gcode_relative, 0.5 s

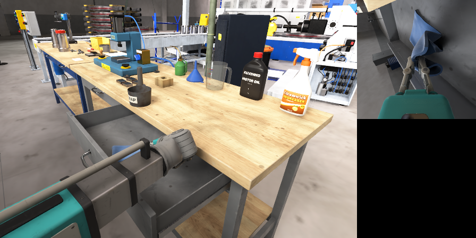R 308 -611 857, 85 1 -52, -52 0 -85, 6. Camera -212 -296 1277, 68 -58 -45, -64 -77 2

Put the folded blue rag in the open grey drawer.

G91 G1 X-87.1 Y-0.2 Z-63.9 A-0.3 B28.1 C0.1 S0.0
